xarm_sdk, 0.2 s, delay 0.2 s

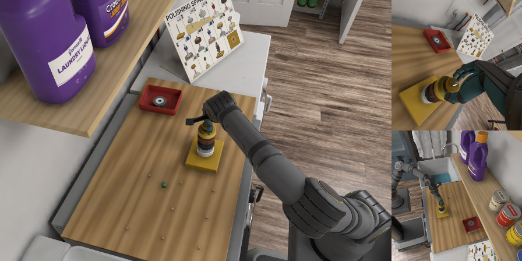R 482 -223 180, 0 0 -100, 28 -96 0, 42, tips 12 12 104, 20 67 106, 5 67 105. Base. Camera 391 407 902, 13 -63 -76, -97 -23 3
arm.set_servo_cartesian([482.4, -223.0, 180.1, 179.8, -0.2, 16.5])
arm.set_gripper_position(447)
arm.move_thumb(12.0, 12.0, 104.4)
arm.move_index(19.9, 67.1, 105.6)
arm.move_middle(5.0, 66.7, 105.2)
base.move(0.0, 0.0, 0.0)

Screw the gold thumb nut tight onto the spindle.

arm.set_servo_cartesian([484.4, -221.6, 181.0, 179.8, -0.2, 16.4])
arm.set_gripper_position(453)
arm.move_thumb(12.2, 11.8, 104.4)
arm.move_index(19.8, 67.3, 105.6)
arm.move_middle(5.0, 66.8, 105.2)
